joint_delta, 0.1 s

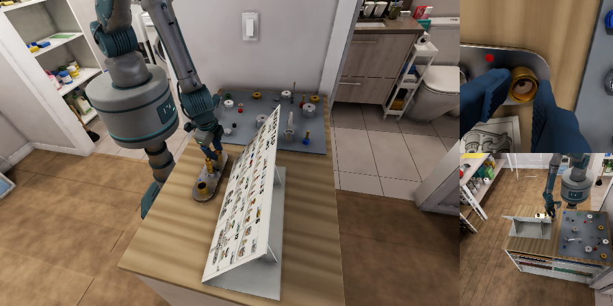R joints 32 46 113 29 28 -47, 459 -202 53, 5 24 -97, 20 95 25, 29. Torso joints 305. Base. Camera 694 -761 615, -23 68 -70, 97 24 -8

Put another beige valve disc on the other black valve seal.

R500495501497503504500 B500500500
